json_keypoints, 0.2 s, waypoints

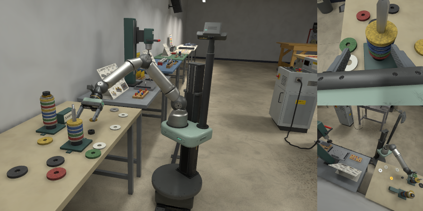R 714 -55 141, 70 47 -54, 55 -83 0, 88. Base. Camera 1170 996 601, -65 -69 -33, -74 67 3
{"arm": {"points": [629.9, -111.1, 205.7, 683.9, -10.4, 140.5, 743.7, -100.2, 140.6]}, "base": [0.0, 0.0, 0.000]}

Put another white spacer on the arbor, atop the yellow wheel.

{"arm": {"points": [607.6, -76.2, 188.8, 661.6, 19.4, 116.2, 717.4, -73.0, 116.3]}, "base": [0.1, 0.0, 0.000]}
